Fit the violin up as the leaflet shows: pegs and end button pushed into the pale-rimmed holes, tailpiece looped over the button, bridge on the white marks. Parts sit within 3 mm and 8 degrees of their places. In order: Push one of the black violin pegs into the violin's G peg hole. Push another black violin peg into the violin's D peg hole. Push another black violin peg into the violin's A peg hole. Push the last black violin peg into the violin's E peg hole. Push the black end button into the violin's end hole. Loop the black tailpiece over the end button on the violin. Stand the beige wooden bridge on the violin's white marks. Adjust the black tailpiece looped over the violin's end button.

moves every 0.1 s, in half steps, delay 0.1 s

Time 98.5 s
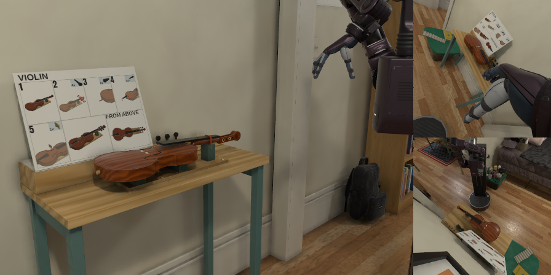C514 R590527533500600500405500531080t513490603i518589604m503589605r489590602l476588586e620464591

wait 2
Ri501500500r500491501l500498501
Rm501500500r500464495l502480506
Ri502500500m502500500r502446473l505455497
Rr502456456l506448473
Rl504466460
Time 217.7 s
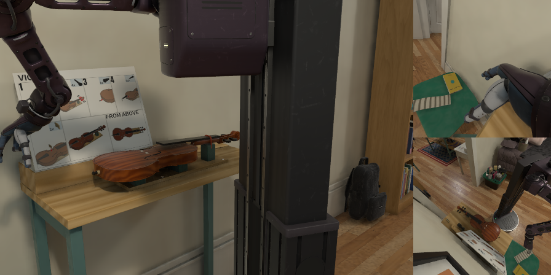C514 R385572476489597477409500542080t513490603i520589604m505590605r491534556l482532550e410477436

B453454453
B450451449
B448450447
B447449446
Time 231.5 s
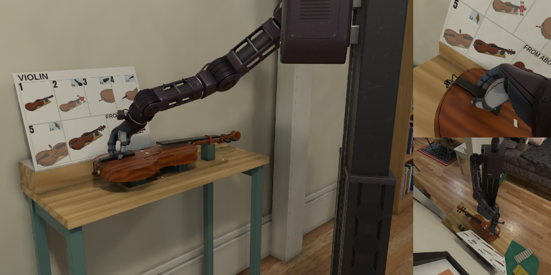C514 R429587536481597485433498574029t514517604i520558605m506558603r492536547l482535543e511529559

Rt500498500m500505501
hold
Rm499506502
hold
Rm499506502
Rm500506502
Rm500507503
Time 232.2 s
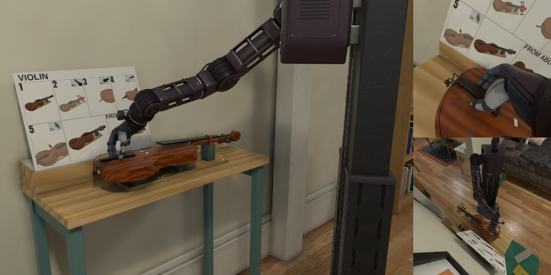C514 R429587536481597485433498574033t514515604i520561605m505560604r492536547l482535543e511529559

hold
Rm500507503
R499502502
R499496502m500507502
R504484505m500507502
R510470513
R527456530501500498500t499500500i500501500m500497500r500499502l500499502
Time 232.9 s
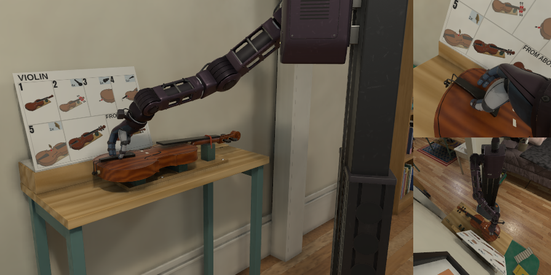C514 R429586537481597485433498574036t514515604i520561605m505566606r492536547l482535543e511529560

R548448553502502497500t499501500m500495499r500499503l501498503
R563450572504502495500m500495499r500498506l501498505e535498604
R567462583504502495500r500500504l500499502e523460622
R568476586505502494500t500501500r500500502l500500502e512430627
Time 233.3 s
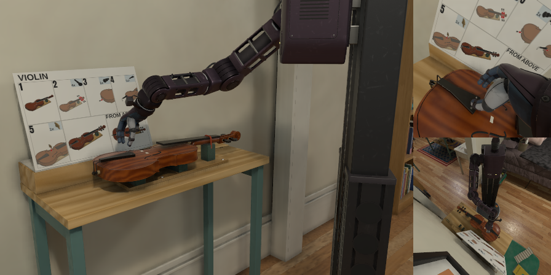C514 R437577546482597486434498575034t513515604i520561605m505563605r492535550l482533546e516530574

R573486600505504494500r500500502l500500501e518416626
R580494613504504491500e533416620
R586498625504504491500l500500501e557430610
R588500626504504491500r500500502l500500501e575448597
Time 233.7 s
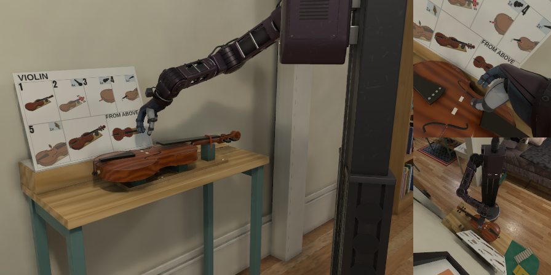C514 R452574567485598490435498576033t513516604i520562605m505562605r492534553l482533548e523513602

R586502625504504491500l500500501e586462585
R583504625504502491500l500500501e592468574
R577512628506502492500l501500501e590468563
R571520628505502494500e588476549
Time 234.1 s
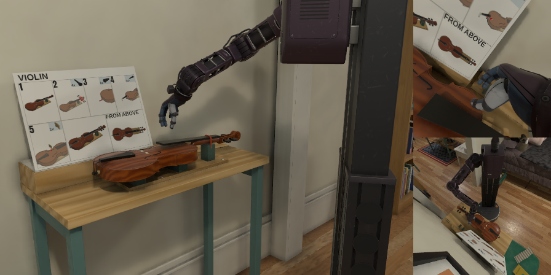C514 R468575591490599493437499577033t513516604i520562605m505562605r492534555l482533549e540507617

R564528631505504494500
R562532634505504494500
R560534633505504494500
R559534632505502494500
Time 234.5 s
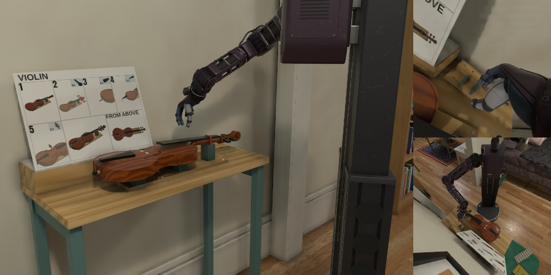C514 R480580617494600496438500579033t513516604i520562605m505562605r492534555l483533550e554503623

R557534630505502494500
R555534626504502495500e527490508
R547534618504502495500e510496503
R538536609504502498500e497508498
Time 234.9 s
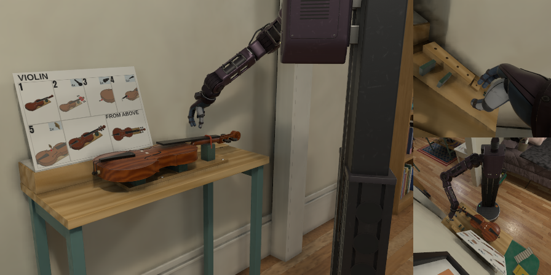C514 R489586638498600498439500579033t513516604i520562605m505562605r492534555l483533550e559502624

R526538595504502498500
R519538584
R514532565
R509522544
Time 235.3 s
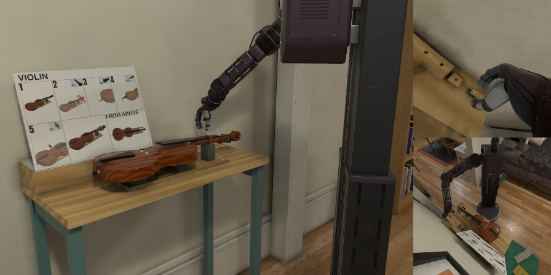C514 R495594658500600499440500580033t513516604i520562605m505562605r492534555l483533550e557504623

R506510522
hold
hold
R500498497
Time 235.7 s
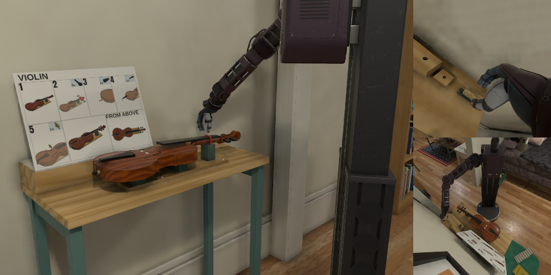C514 R497597664500600500440500580033t513516604i520562605m505562605r492534555l483533550e554507622

hold
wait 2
R501508498t499504500i500496500m500495500
R500520497501500498500
R500534497i500496500m500495500
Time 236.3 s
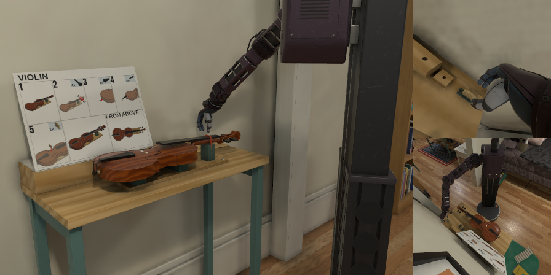C514 R497597664500600500440500580032t513517604i520561605m505561605r492534555l483533550e554507621

R498540499i499500500m500501500
R500534500t501506499i499498499m500497499
R501522498t500502500i500499500m500499500
Rt501507499i500497500m500496499
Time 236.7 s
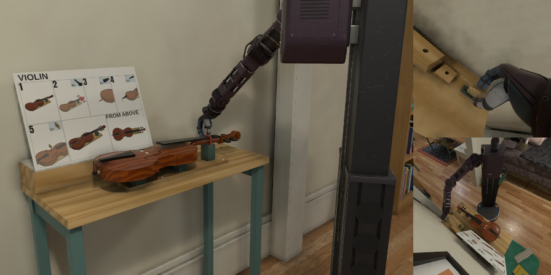C514 R496605665500600500440500580022t513522604i519557605m505557605r492534555l483533550e549514617

Rt501515496i499492499m500492498r500500497l500500498
R500498497t500502500i500499500m500499500r500499500l500500501
Rt499495501i500502500m500503501r500500501l500500501
Rt499490503i501505501
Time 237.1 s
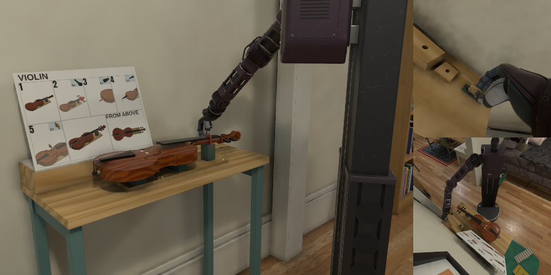C514 R496605665500600500440500580007t513532602i519552604m505551604r492534554l482533549e548514616

hold
hold
hold
Rt500507500i500496500m500496500
Rt500507500
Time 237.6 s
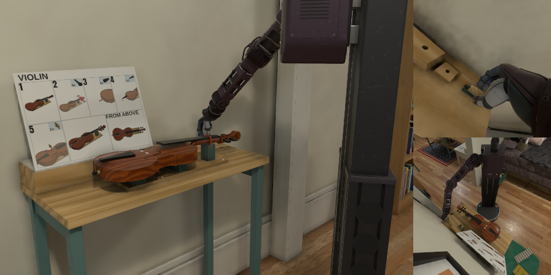C514 R496605665500600500440500580022t512522605i520557605m505556605r492534556l482533550e548515616

Ri500495500m500495500
Rt500506500i500495500m500495500
Rt500505500i500495500m500495500
Rt500505500i500495500m500495500
